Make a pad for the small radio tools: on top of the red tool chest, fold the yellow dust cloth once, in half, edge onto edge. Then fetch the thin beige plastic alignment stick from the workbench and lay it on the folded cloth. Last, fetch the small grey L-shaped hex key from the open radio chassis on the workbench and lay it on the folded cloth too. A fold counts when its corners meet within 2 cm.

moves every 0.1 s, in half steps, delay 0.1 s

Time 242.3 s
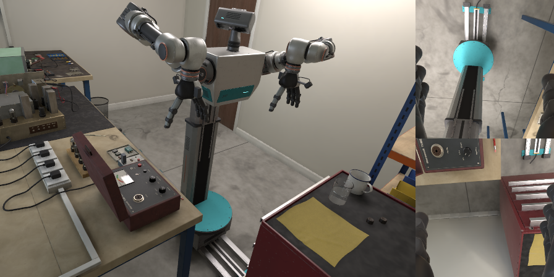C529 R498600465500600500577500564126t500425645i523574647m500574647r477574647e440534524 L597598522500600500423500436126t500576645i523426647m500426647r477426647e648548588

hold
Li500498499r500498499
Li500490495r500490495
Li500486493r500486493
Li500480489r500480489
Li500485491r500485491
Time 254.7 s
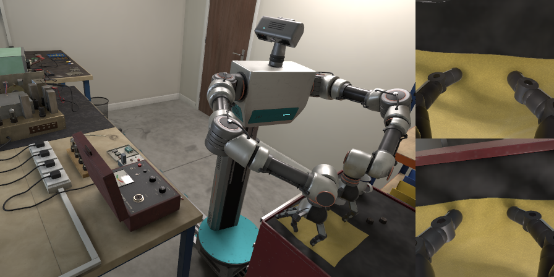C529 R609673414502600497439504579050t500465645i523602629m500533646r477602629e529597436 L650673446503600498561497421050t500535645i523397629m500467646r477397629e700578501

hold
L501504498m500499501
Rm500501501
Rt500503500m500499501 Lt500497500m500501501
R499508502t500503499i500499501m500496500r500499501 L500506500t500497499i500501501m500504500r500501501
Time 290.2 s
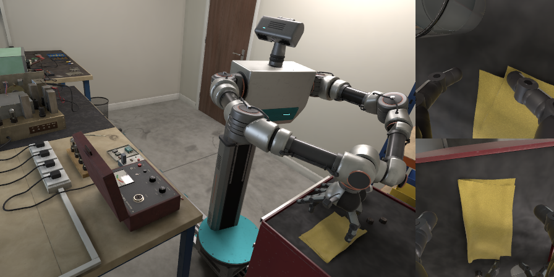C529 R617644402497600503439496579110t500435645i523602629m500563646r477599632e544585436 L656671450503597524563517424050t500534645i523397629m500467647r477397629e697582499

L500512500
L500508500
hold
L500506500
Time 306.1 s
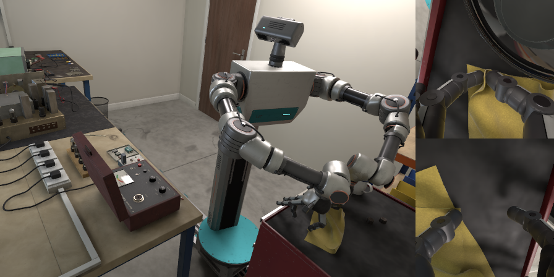C529 R613672430488598512429483569050t500465645i523601631m500533647r477596635e540598436 L645673460487596526582525448000t500510644i523423645m500493644r477422645e703584503

R497504495
R493504489
R491504485
R489504481
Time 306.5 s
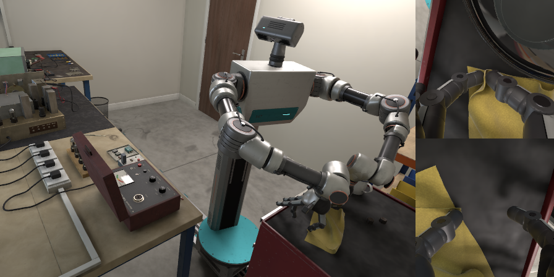C529 R612672430488599512429483569050t500466645i523601631m500533647r477596635e539598436 L645673460486596525582525448000t500510644i523423645m500493644r477422645e703584503

R489504481
R489502481
R489502481
R491504480
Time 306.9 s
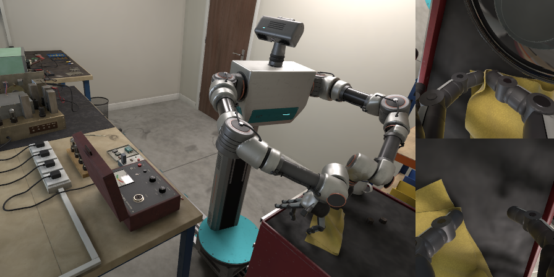C529 R610672426488599512429483568049t500466645i523601631m500533647r477596635e537598436 L645673460486596525582525448000t500510644i523423645m500493644r477422645e703584503

R491504480t500498501
R489504481
R489504481
R489504481t500497500
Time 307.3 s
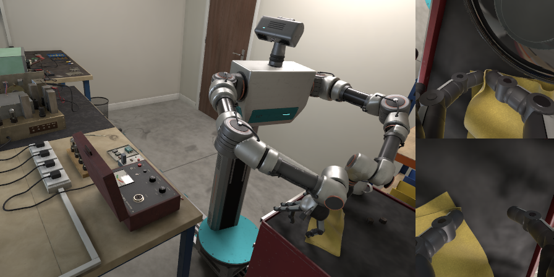C529 R608672422488599512429483568049t500466645i523601631m500533647r477596635e536598436 L645673460486596525582525448000t500510644i523423645m500493644r477422645e703584503

R493504487
hold
hold
Rt500497501
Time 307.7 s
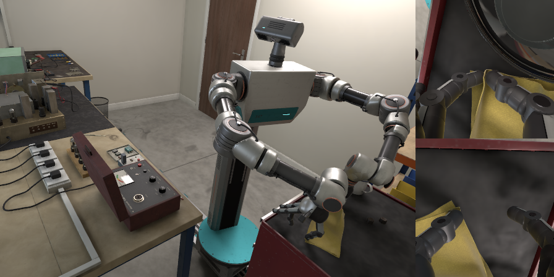C529 R607672420488599512429483568050t500466645i523601631m500533647r477596635e536598436 L645673460486596525582525448000t500510644i523423645m500493644r477422645e703584503

hold
Li500499500m500509497
L499504502t500499499i500492497m500502499r500492496
L496502502t500508501i500483491m500491502r500483491
L495502503t500514501i500478485m500485502r500477485
Rt500496501 L493500505t500507502m500493503r500485489
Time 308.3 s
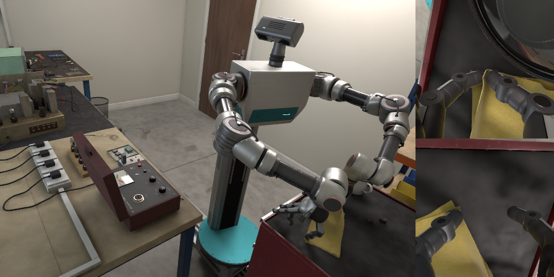C529 R607672420488599512429483568050t500466645i523601631m500533647r477596635e536598436 L644673460486596526582525448001t500511643i523414642m500492644r477415641e703584502

L493500505t500512502m500493501r500490492
L493500505t500510502
Rt500497500 L492500504t500517501m500491500r500498498
L492502504t500520501m500489500
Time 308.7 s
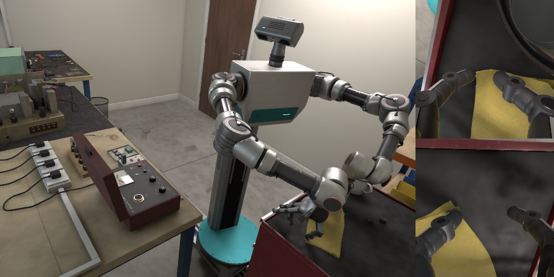C529 R607672420488599512429483568050t500465645i523601631m500533647r477596635e536598436 L643672462486596525582525448021t500520644i523398630m500481647r477397629e703583502

L493502505t500519500
L496502505t500517500
hold
hold
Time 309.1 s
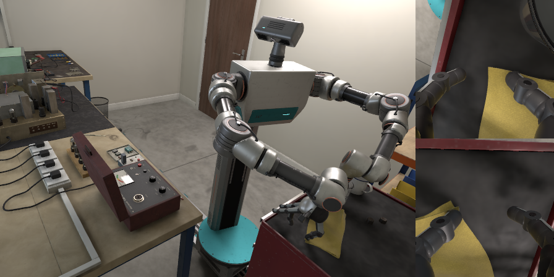C529 R607672420488599512429483569051t500465645i523601631m500533647r477596635e536598436 L641672463487596525582525448048t500536644i523398629m500470647r477398629e702583502

Lt500506501
Lt500504501
Lt500502502
Rt500498501 Lt500501502
Lt500500502
Lt500500501
R500494500 L502496501t500499501
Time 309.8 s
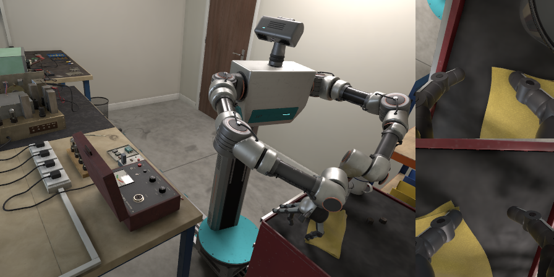C529 R607672420488599512429483569050t500465645i523601631m500533647r477596635e536598436 L641671463487596525582525448049t500536645i523398629m500470647r477398629e702582502

R500480500t500496500m500502500 L502482501t500503501m500496500
R503468497t500492500m500507500 L504468498t500507500m500491500
R507460495t500489499m500513500 L507458495t500511499m500486500
R517450488t500485500m500516500 L516446490t500514499m500483500
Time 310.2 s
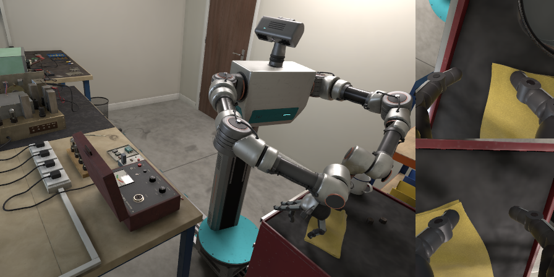C529 R607666419488598512429482569063t500458645i523601631m500539647r477596635e536595436 L642665462486596526582525448062t500542646i523398629m500462647r477398629e703579503

R529442480t500497500m500501500 L527434483t500502500m500498500
R536440475495496496500t500498500m500502500 L531436481491500495500t500501500m500498500e509448518
R537442473492488491500t500495500m500505500 L528446484480502489500t500505500m500495500
R535444472490484487500t500489500m500513500 L526452487474502484500t500512500m500487500
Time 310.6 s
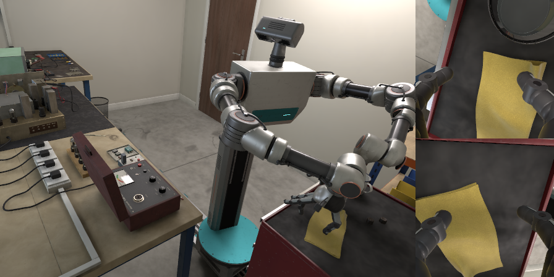C529 R614654415489599510427485567075t500452645i523601631m500545647r477596635e541590436 L647653459489597521582521447073t500547645i523398629m500456647r477398629e705572506

R533448475487482484500t500483500m500517500e510468500 L523454488471500485500t500517500m500483500
R526460480487484487500e502472501 L519464489477502487500t500514499m500487499
R520474485492488491500 L513476493486502492500t500509499
R510488490497492495500 L509490495493500497500
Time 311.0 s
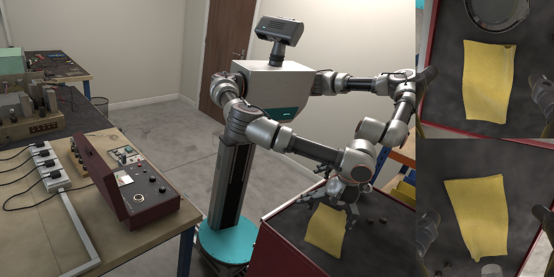C529 R620644410498600501419498558107t500437646i523601631m500562647r477596635e543584436 L652644456499600502582502443105t500562645i523398629m500439647r477398629e707560511

Rt500499499 L504496495t500502500
R501502498 Lm500499500
hold
hold
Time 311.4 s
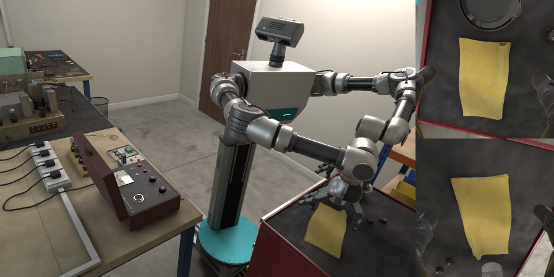C529 R621643409500600500417500556109t500436645i523601631m500563647r477596635e543583436 L653643455500600500583500444110t500565645i523398629m500437646r477398629e707558512

Lt500501500m500499500
Lt500504501m500496501
Lt500508500m500492500
Lt500508500m500491500
Lt500507500
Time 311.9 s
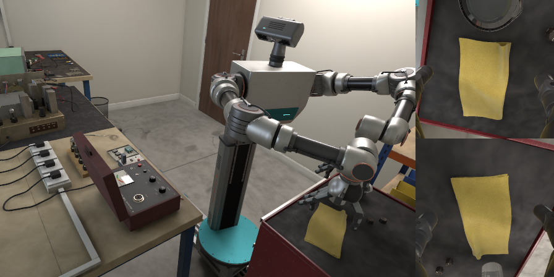C529 R621643409500600500417500556109t500436645i523601631m500563647r477596635e543583436 L653643455500600500583500444122t500570645i523398629m500430647r477398629e707558512

Lt500504500
hold
hold
Rr500505496
Rt500498501m500501500
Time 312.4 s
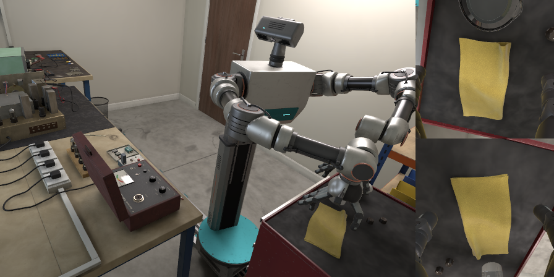C529 R621643409500600500417500556109t500436645i523601631m500563647r477596635e543583436 L653643455500600500583500444126t500576645i523398629m500426646r477398629e707558512

Rt500495501m500505500
Rt500492501m500508500r500504496
Rt500491500m500509500
hold
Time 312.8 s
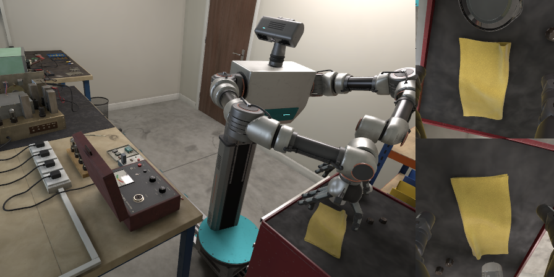C529 R621643409500600500417500556120t500431646i523601631m500568647r477600631e543583436 L653643455500600500583500444126t500576645i523398629m500426646r477398629e707558512

Rr500504496
Rr500504496
hold
Rt500501500i500502498m500498500r500503497 Lt500498500m500502500
R494492498500506500500t500507500m500493500 L503488497500496500500t500492500m500508500
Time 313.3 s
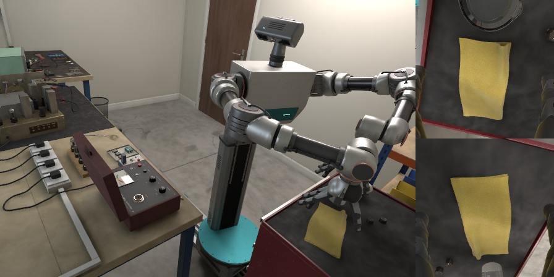C529 R621643409500600500417500556126t500425645i523601631m500573647r477599632e543583436 L653643455500600500583500444126t500575645i523398629m500427647r477398629e707558512

R487480497500510500500t500512500m500489500 L507472495500490500500t500488500m500512500
R478464495500518500500m500490499 L509448492500480500500t500490499m500512500
R472450493500526500500t500509499m500490499r500504496 L513428490500472500500t500491499m500511500
R466442491500530500500t500507499m500490499 L516418487500468500500t500493499m500511500
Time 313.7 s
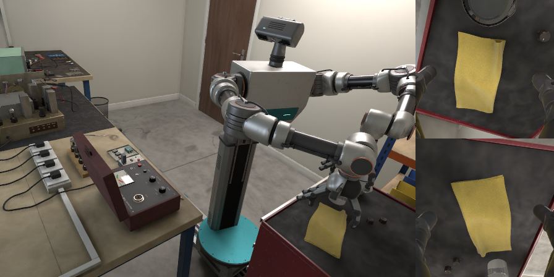C529 R618637408500600500424500565108t500436646i523600631m500561647r477598633e540581436 L654635454500600500588500453107t500564645i523398629m500440647r477398629e707555514

R462440490500532500500t500506499m500489500 L521414483501466498500t500494500m500512500
R456440488500534500500t500506499m500488500 L525424479501464498500t500494500m500512500
R454444486500534500500t500507500m500487496 L526440477500464500500t500493500m500512495
R448450484502532501500t500508500m500488492 L527450476500466500500t500492500m500512490
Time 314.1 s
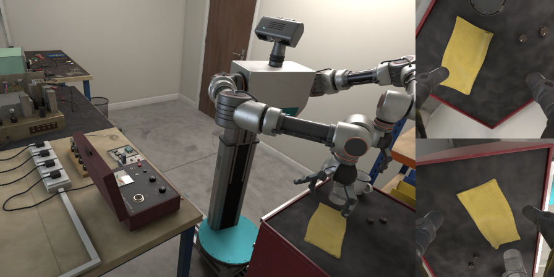C529 R609624405501600500443501582087t500443645i523600631m500548646r477598633e533575437 L659617450500600500598500479085t500557645i523398629m500454647r477398629e706547517

R443454482502532501500t500509500m500487486 L527454476500468500500t500491500m500512485
R438458481502534501500t500509499m500489488 L522466482500476500500t500491498m500510489
R434462480500534500500t500509495m500490492 L516476487501484498500t500490495m500510494
R434466480500532500500t500509492m500490497 L508486493501490498500t500490491m500510498
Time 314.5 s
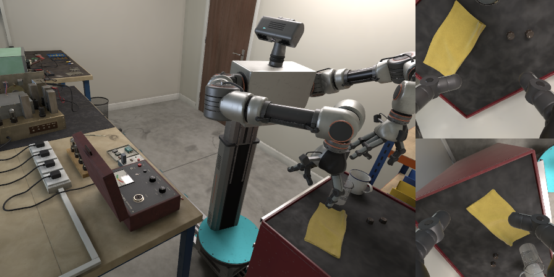C529 R594613401501600500469500595058t500454644i523600631m500530631r477598633e520569438 L665608445500600501600500501057t500546644i523398629m500471632r477398629e705544518

R437468483502530501500t500510489m500490499 Lt500490489m500510499
R450476486502524501500t500512488m500489500 L501500498t500488488m500506500
R466484491499516502500t500511491m500495500 Lt500490492m500505500
R484492495499508502500t500508495m500495500 Lt500492496m500504500
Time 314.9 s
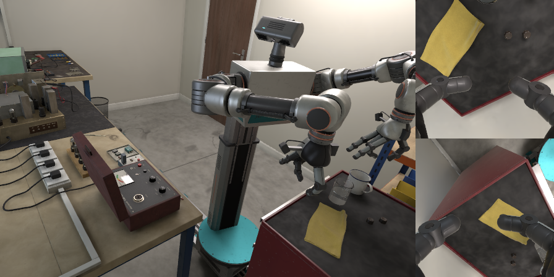C529 R583608398501600500486500599035t500467632i523600631m500519631r477598633e514568440 L665607445500600501600500503036t500533632i523398629m500480631r477398629e704544518

Rt500506499 Lt500494499
Rt500505500 Lt500495500
Rt500507501 Lt500493500
R500500500t500506500
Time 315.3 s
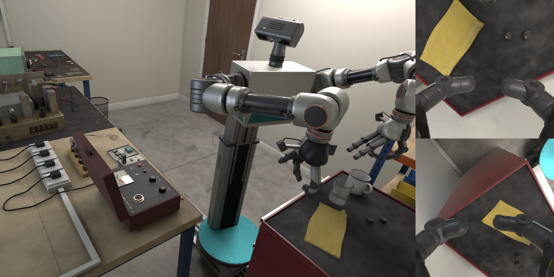C529 R582607398500600500488500599023t500475629i523600631m500516631r477598633e513567440 L665607445500600501600500503024t500525629i523398629m500483631r477398629e704544518

Rt500505500 Lt500495500
Rt500505500 Lt500496500 B498500496
Rt500500499m500499500 Lt500500499i500500501m500503499r500500501 B494499490
Rt500502498i500502498m500496498r500504497 Lt500498498i500503503m500506497r500502502 B490497482
